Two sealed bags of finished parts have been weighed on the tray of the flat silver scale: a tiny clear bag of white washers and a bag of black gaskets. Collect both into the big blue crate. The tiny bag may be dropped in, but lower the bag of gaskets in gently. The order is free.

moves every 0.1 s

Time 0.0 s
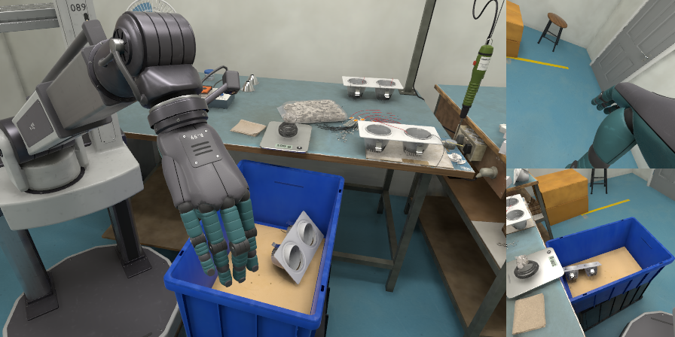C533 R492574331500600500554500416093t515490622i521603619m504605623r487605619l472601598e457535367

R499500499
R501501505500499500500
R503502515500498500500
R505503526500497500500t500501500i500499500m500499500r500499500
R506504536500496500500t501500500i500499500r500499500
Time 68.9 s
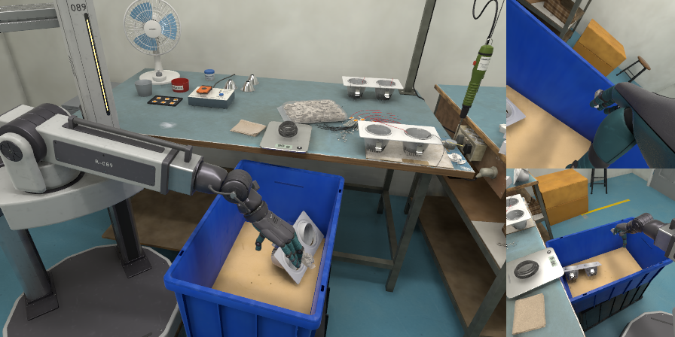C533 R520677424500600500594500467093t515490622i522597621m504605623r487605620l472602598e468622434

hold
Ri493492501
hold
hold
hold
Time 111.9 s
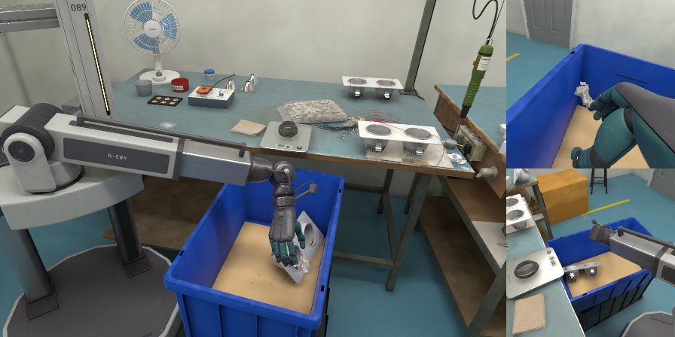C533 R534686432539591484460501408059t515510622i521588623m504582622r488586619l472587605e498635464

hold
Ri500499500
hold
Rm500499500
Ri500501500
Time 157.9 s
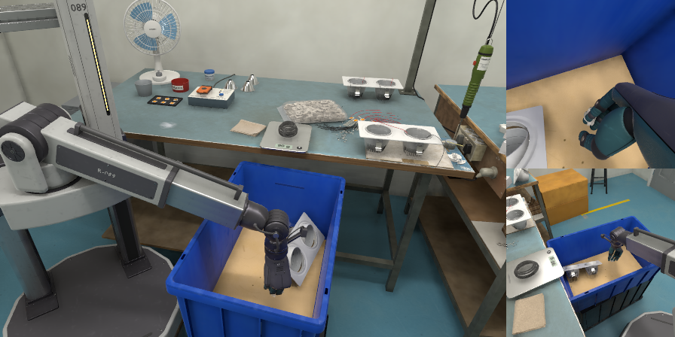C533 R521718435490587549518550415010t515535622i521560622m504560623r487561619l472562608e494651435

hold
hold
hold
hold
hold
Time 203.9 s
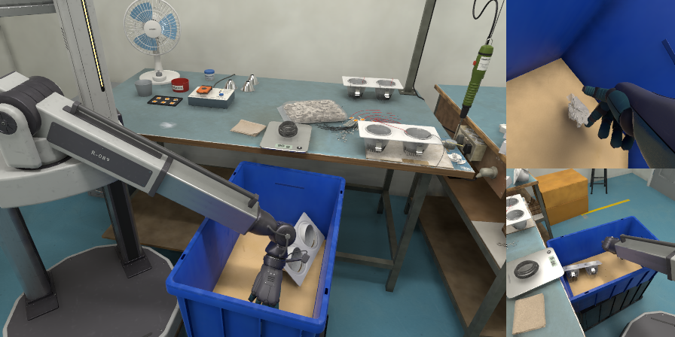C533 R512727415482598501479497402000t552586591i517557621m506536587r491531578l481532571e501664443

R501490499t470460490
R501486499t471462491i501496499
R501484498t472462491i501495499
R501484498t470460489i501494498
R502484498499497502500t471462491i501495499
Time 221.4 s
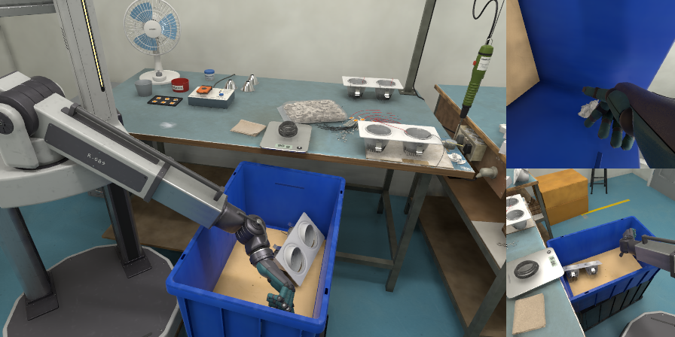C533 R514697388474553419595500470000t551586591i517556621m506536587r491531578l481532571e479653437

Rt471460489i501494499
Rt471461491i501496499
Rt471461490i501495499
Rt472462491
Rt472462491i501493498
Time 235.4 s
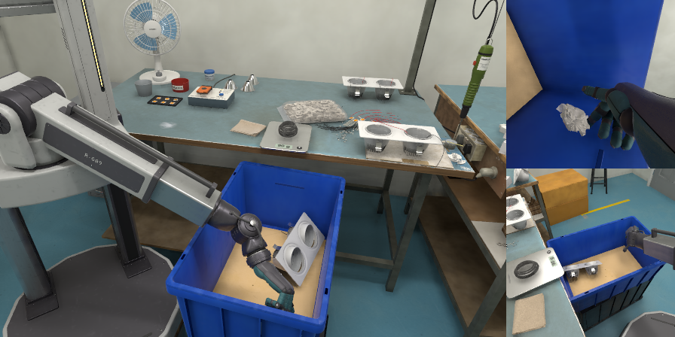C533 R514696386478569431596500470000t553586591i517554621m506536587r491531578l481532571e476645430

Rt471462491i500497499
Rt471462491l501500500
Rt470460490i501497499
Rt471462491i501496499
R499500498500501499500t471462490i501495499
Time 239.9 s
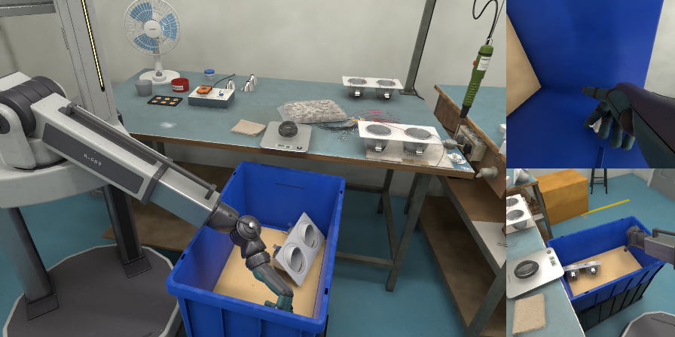C533 R513696384479569431595500470000t552586592i517553620m506536587r491531578l480532571e475646428

R499500498t472462490i501491497l501500500
R499500497t472462490i501492497m500501500
R499500496t469460490l499500500
R499500496t471462491l499500500
Rt471462491i501495499
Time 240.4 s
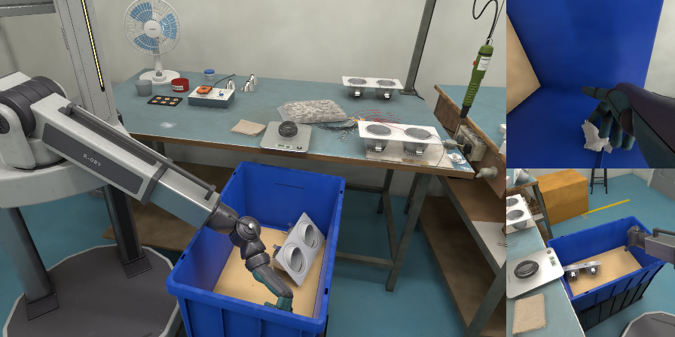C533 R513696383478569431595500470000t552586591i518550619m506537586r491531578l480532571e475646427

Rt471462491m500500501l501500500
Rt471461490i501495498
Rt471462491i501492497
Rt470460490
Rt471462491i501494498l499500500
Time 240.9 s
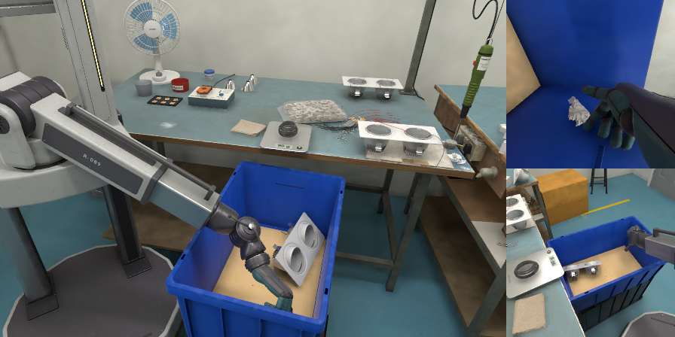C533 R513696383478569431595500470000t553586591i518550619m506537587r491531578l481532571e475646427

Rt471462491i501492497
Rt469460490i501492497
Rt469460490l501500500
Rt469460490
Rt471462491
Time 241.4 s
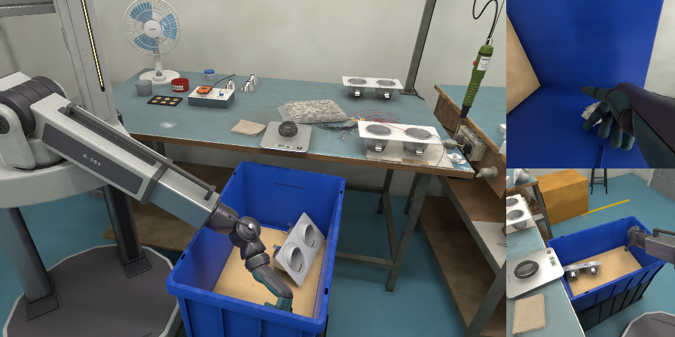C533 R513696383478569431595500470000t552586592i518550619m506537587r491531578l481532571e475646427

Rt471462490l499500500
Rt470460489
Rt471462490i502491496
Rt471462491l501500500
Rt471462490i502491496
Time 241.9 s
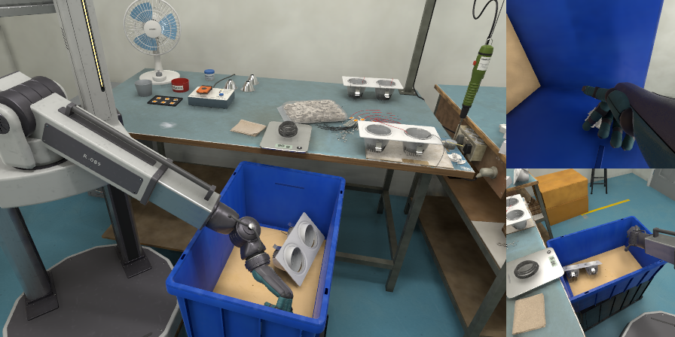C533 R513696383478569431595500470000t553586591i518548619m506536587r491531578l480532571e475646427

Rt469460490i500495498
Rt470462491
Rt471462490i500496498l499500500
Rt470460489
Rt471462491i501495498
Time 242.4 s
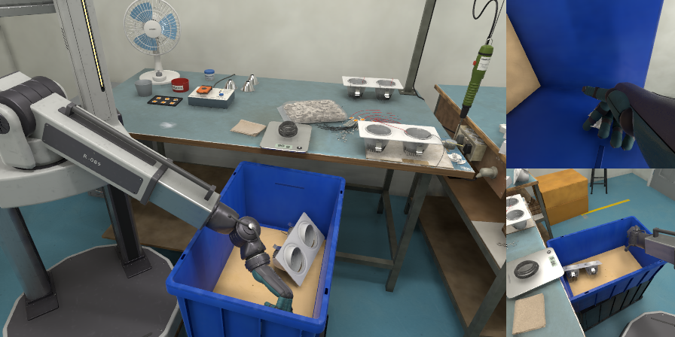C533 R513696383479569431595500470000t552586591i518549618m506536587r491531578l480532571e475646427

Rt470460489l501500500
Rt472462491i502490496
Rt472462490i501493497m500500501
Rt470460489i502488495l499500500
Rt471462491i501491496
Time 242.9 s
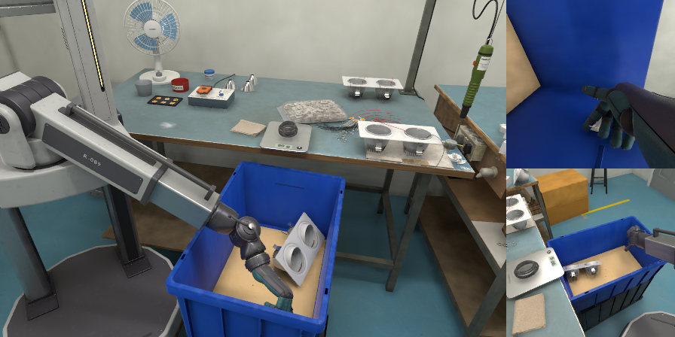C533 R513696383479569431595500470000t553586591i518547618m506536587r491531578l481532571e475646427

Rt470460490
Rt470460490i502491496l501500500
Rt471462491
Rt469460489
Rt471462491l499500500
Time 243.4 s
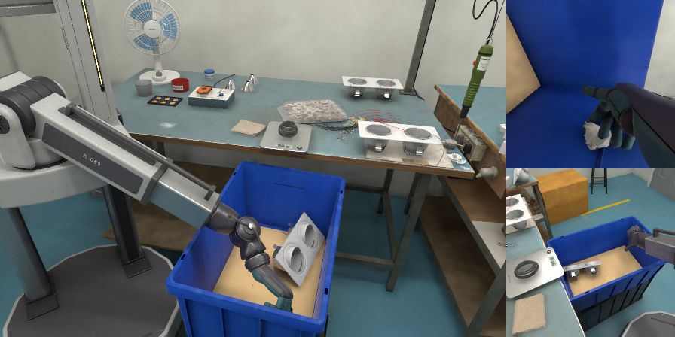C533 R513696383478569431595500470000t553586591i518546617m506536586r491531578l481532571e475646427

Rt471462490i502491496l499500500
Rt471462491
Rt469460490l501500500
Rt470462491i502492496
Rt471462491
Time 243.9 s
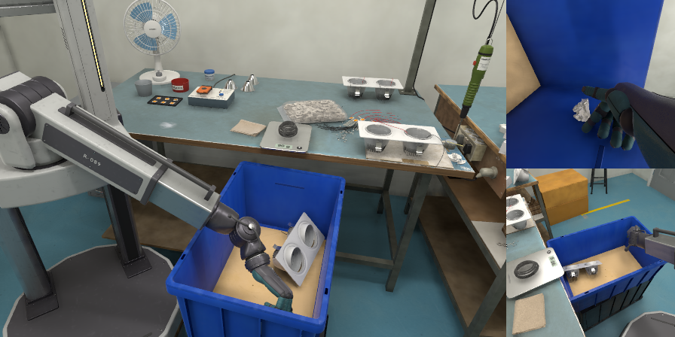C533 R513696383478569431595500470000t552586591i519544617m506536587r491531578l481532571e475646427

Rt470461489m500500499l499500500
R499500498500500501500t471462491
R499500497t471462490
R499500496t469460490l501500500
Rt469460490l500500501
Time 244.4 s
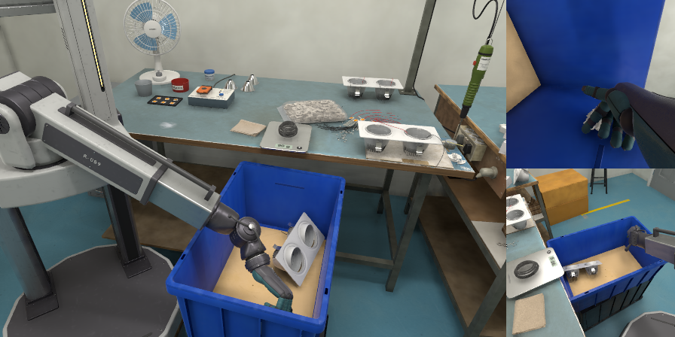C533 R513696382478569431595500470000t553586591i519543616m506536586r491531578l480532570e475646427

R500500499t471462491m500500501
Rt470460489
Rt471462490
Rt469460490
Rt470460490m500501501
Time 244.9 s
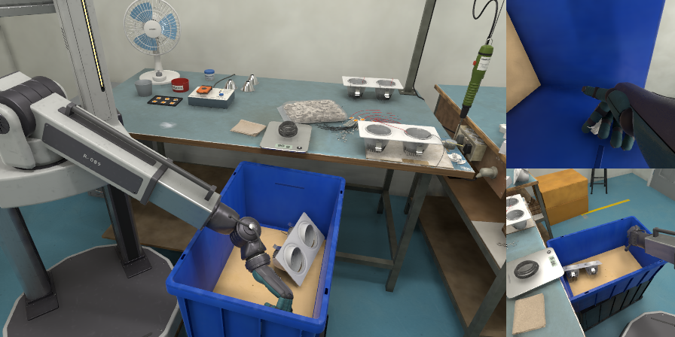C533 R513696383478569431595500470000t552586591i519544617m506536587r491531578l480532571e475646427

Rt471462491
Rt470460489
Rt471462490l500501500
Rt469460490
Rt470460490m499501502
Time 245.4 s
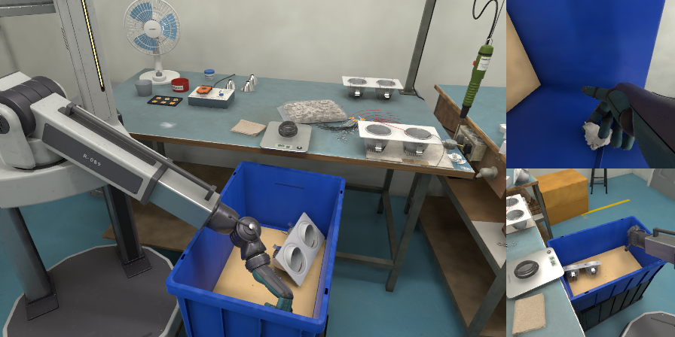C533 R513696383478569431595500470000t553586591i519544617m507536586r491531578l480532571e475646427

Rt471462491
Rt470460489
Rt471462490m500501502
Rt469460490
Rt470460490l500501501
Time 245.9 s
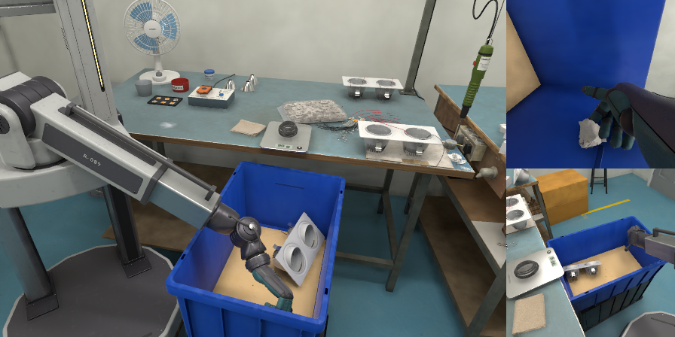C533 R513696383478569431595501470000t553586591i519544617m506536587r491531578l480532571e475646427

Rt471462491
Rt470460489
Rt471462490
Rt469460490
Rt470460490
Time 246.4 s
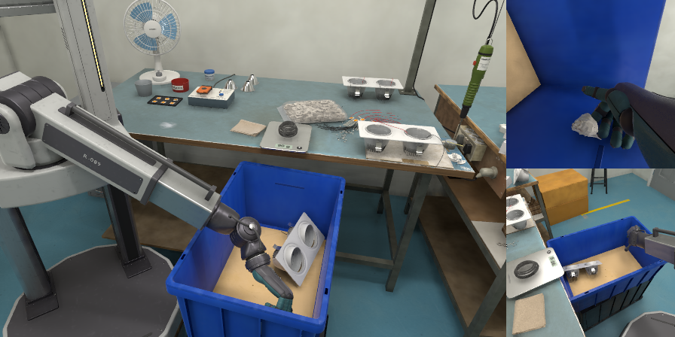C533 R513696383478569431595501470000t553586591i519544616m506537588r491531578l481533571e475646427

Rt471462491
Rt470460489m500500499l500501501
Rt471462490l501501501
Rt469460490m501499499
Rt469460490
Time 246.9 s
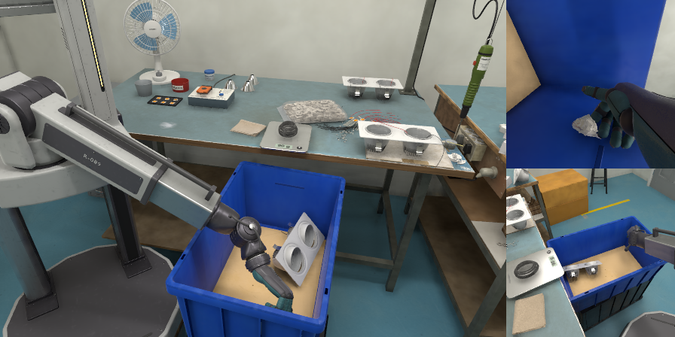C533 R513696383478569431595501470000t553586591i519544616m506537588r491531579l482533571e475646427

Rt471462491m500499499l501500501
Rt470461489r500500499
Rt470460489m499499498l502501501
Rt470460489
Rt471462490l502501501
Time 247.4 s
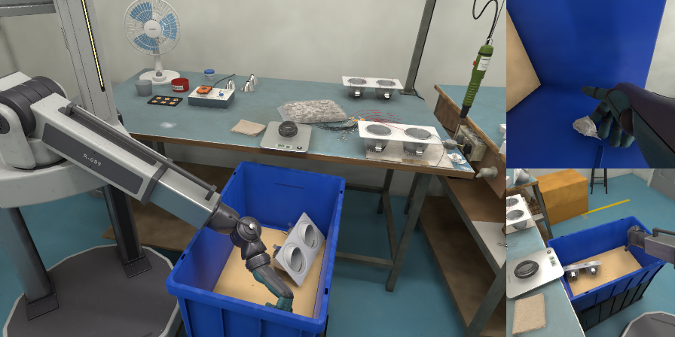C533 R513696383478569431595501470000t552586591i519543616m506536587r491532580l483534571e475646427

Rt471462490l502501501
Rt471462491l503502501
Rt469460489l502502501
Rt471462490m500501501l503502502
Rt471462491l504503502
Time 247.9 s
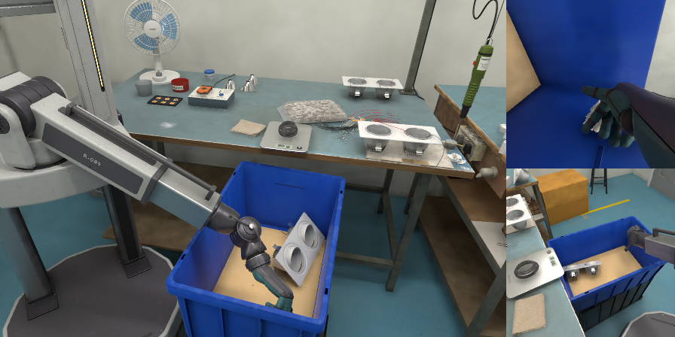C533 R513696383478569431595501470000t552586591i519543616m506536586r491532580l484533571e475646427

Rt471462490l502503502
Rt469460490
Rt471462491l503503502
Rt469460489l502503502
Rt471462491m501500501l503504502
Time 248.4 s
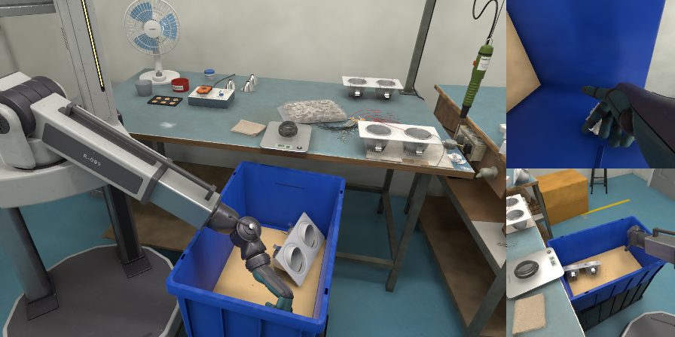C533 R513696383478569431595501470000t553586591i519543616m506536587r491532580l484533570e475646427

Rt471462490l502504503
Rt470460489
Rt471462491
R499500498t469460490l503505504
Rt471462491m499500500l504505504
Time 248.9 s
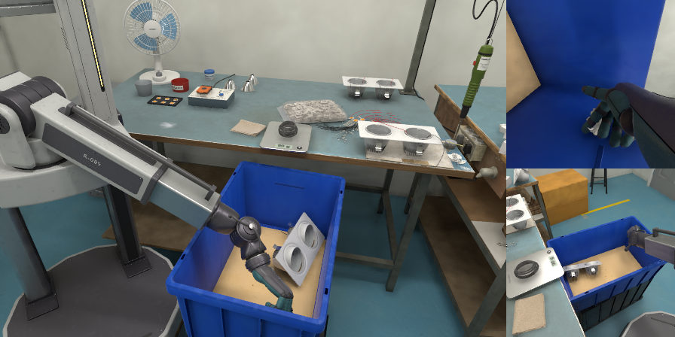C533 R513696383478569431595500470000t553586591i519543616m507536587r491532580l484534570e475646427

Rt471462490l503505504
Rt471462491
Rt470462491l504506504
Rt470462491l503506504
Rt469460490m500501501
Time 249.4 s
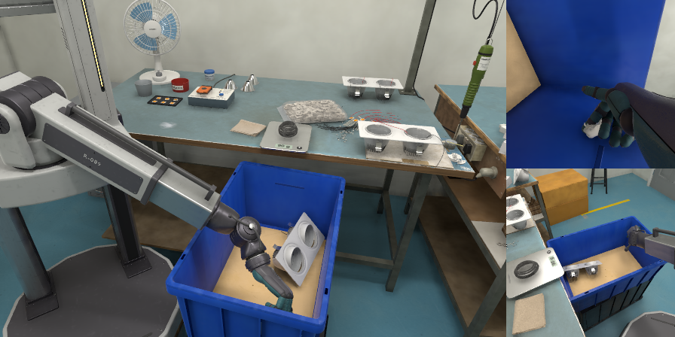C533 R513696383478569431595500470000t553586591i519544616m506536586r491532580l484534571e475646427

Rt471462491
Rt471462491l503506505
Rt470461490
Rt470462491
Rt471462491
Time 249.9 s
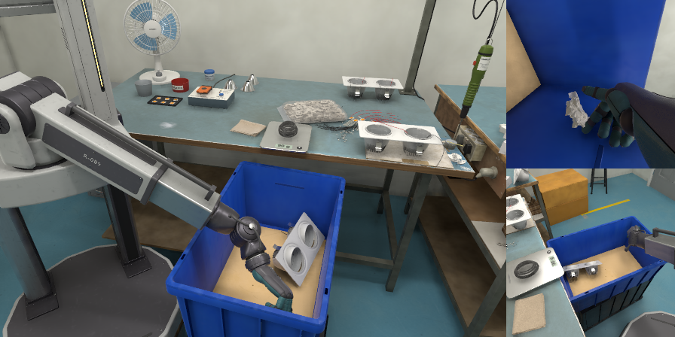C533 R513696383478569431595500470000t553586591i519543616m506537587r491532580l483534571e475646427

Rt469460490
Rt469460490
Rt471462491i501495498m500499500
Rt470461489i500499500l503507505
Rt471462490i500499500
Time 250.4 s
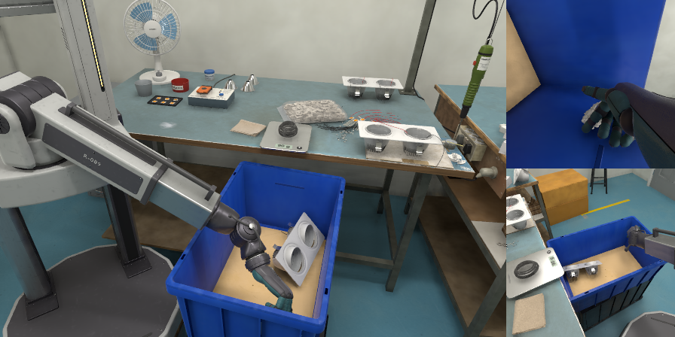C533 R513696383478569431595500470000t553586591i518545617m506536587r491532580l483534571e475646427

Rt469460490i500498499l503507506
Rt470460490
Rt471462491i501496498m500501499
Rt470460489i501497499
Rt471462490i500498499l504507505
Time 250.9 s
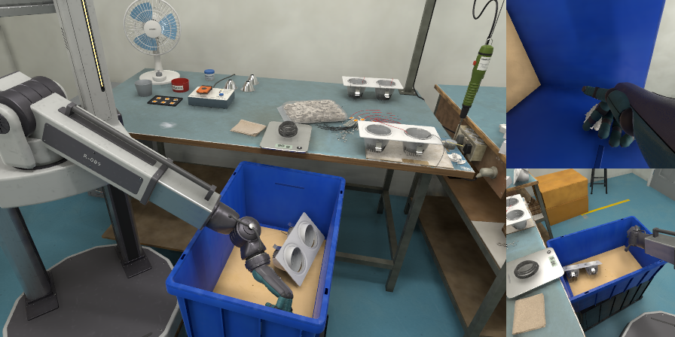C533 R513696383478569431595500470000t552586591i518549619m506536586r491532581l483534572e475646427

Rt470460490i500497499l504507505
Rt470460489i501495498m500500501l504507505
Rt472462491i502490496l504507505
Rt470460489i501494497l504507505
Rt470460489i502489495l504507505
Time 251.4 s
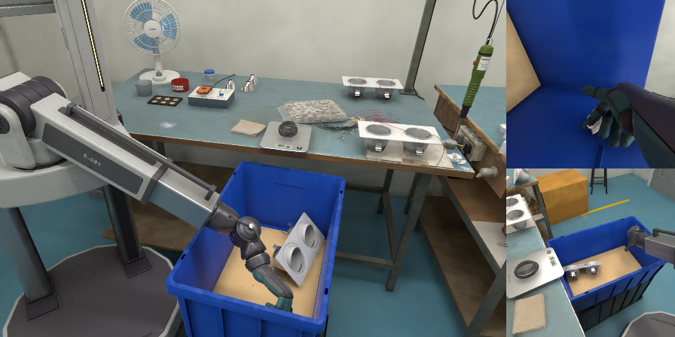C533 R513696383478569431595500470000t552586591i518548618m506536587r491532581l483534572e475646427

Rt470460489i501493497l504507505
Rt472462490i502490496l504507505
Rt472462490i501494497l504507505
Rt471462491i501493497l504507505
Rt469460490i501493497l504507505
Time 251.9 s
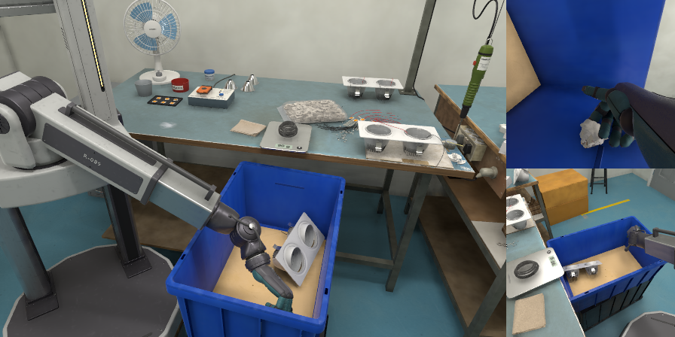C533 R513696383478569431595500470000t553586591i519545617m506536586r491532581l483534572e475646427

Rt471462491m500501502l505508505
Rt471462491l504507505
Rt471462491i502492496l504507505
Rt471461490i502492496l504507506
Rt471462491m500499499l504507506
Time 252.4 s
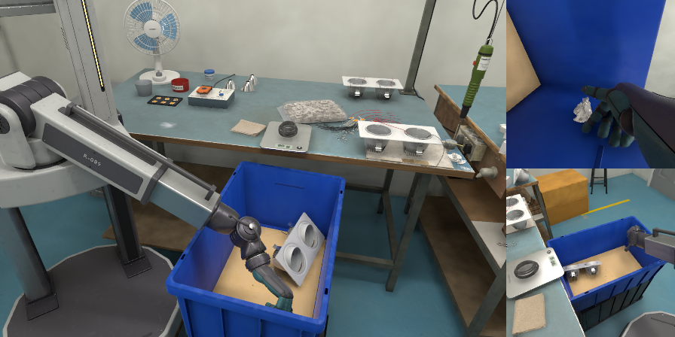C533 R513696383478569431595501470000t553586591i519543616m506537588r491532581l483534572e475646427

Rt469460490l504508505
Rt470462491l504508505
Rt471462490l504508505
Rt470461490l504508505
Rt470460490l504508505
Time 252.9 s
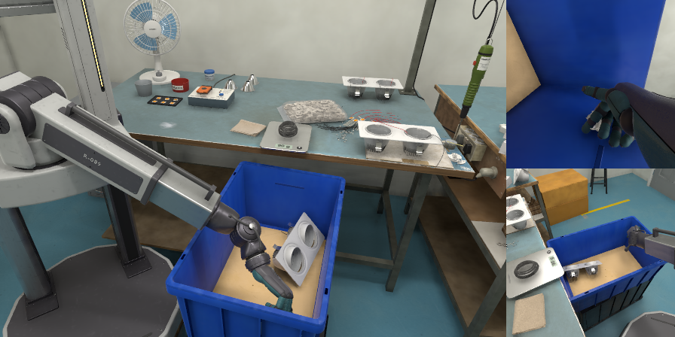C533 R513696383478569431595500470000t553586591i519543616m506536587r491532581l483534572e475646427

Rt471462491m500501500l504508505
Rt470460489l504507505
Rt471462490l504507505
Rt469460490m500501501l504507505
Rt470460490l504507505
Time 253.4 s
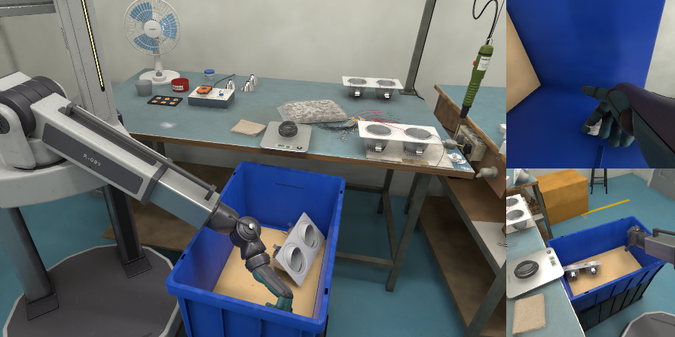C533 R513696383478569431595500470000t552586591i519544616m506536585r491532581l483534572e475646427

Rt471462491m500501502l504507505
Rt470460489l504507505
Rt471462490l504507505
Rt470460490m499501503l504507505
Rt470460489l504508505
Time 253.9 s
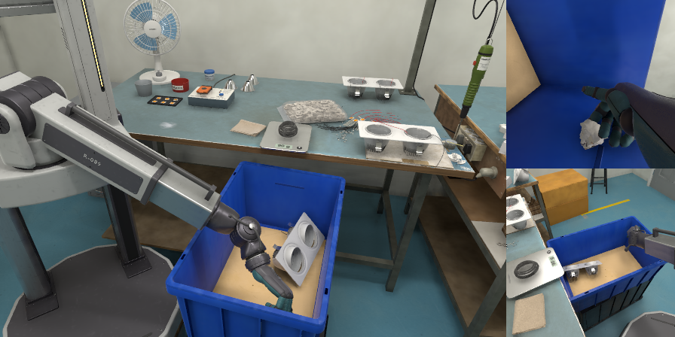C533 R513696383478569431595500470000t553586591i519544616m506537586r491532581l483534572e475646427

Rt471462491l504508505
Rt470460489l504508505
Rt471462490m500499499l504507505
Rt469460490l504507505
Rt470460490m501499499l504507506
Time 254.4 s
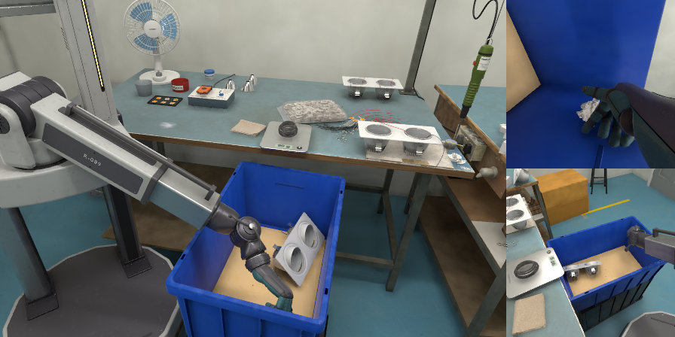C533 R513696383478569431595500470000t552586591i519543616m506537588r491532581l483534572e475646427

Rt471462491i501495498l504507505
Rt470460489i500498499l504508505
Rt471462490i500500501l504508505
Rt470460490l504508505
Rt470460490i500498499l504507505
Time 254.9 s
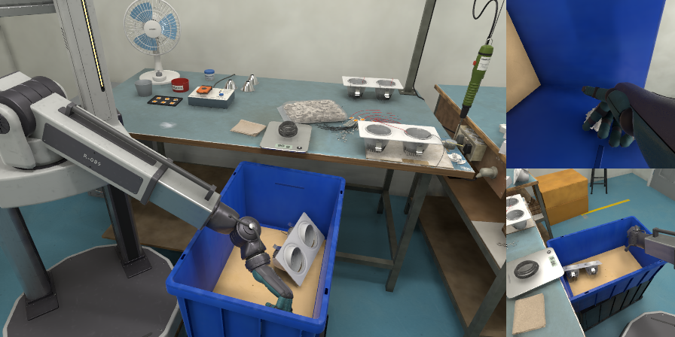C533 R513696383478569431595500470000t553586591i518550619m507536587r491532581l483534572e475646427

R500500500t471462491i501494497l504507505
R501498504t469460489i501494497m499501499l504507505
R503497510502500499500t471462490i501493497l501503503
R505495517505500498500t470460490i500498499l497499500
R505495521509500498500t470460489i501494498l497498499
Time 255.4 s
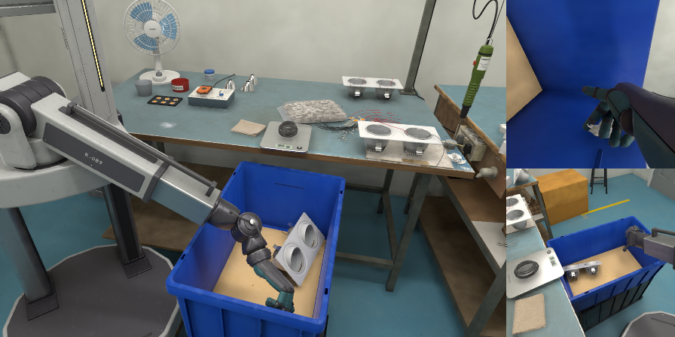C533 R514695387479571433595500470000t552586591i518549619m506537586r491532581l482535572e476644430

R503495523513499497500t472462491i501497499m500500501l498497499
R501496524516498496500t470460489i502491496l499498499
R499497523518498495500t470460489i501494497m501500501l501499500
R498498523519498495500t470460489i501494497l501500500
R497499523519498495500t472462490i501491496
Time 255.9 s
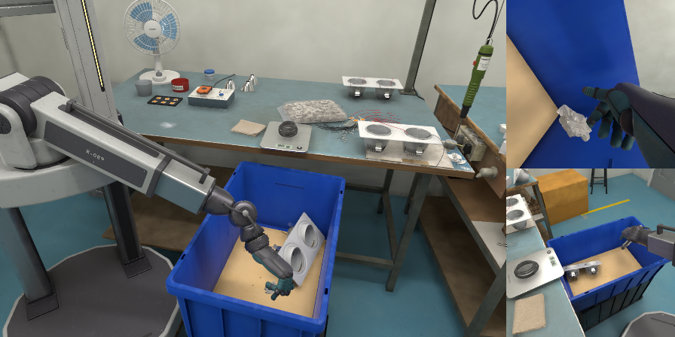C533 R515693401486589456596501473000t551586592i518547617m506537587r491531578l481532571e472636432

R496499523518499495500t472462490i501494498l499500500
R496500522518499495500t471462490i501491496l499500500
R496500522519498495500t469460490i499498500
R496500522519498495500t471462491i499503502l501500500
R496500520517498496500t471462491i500501501
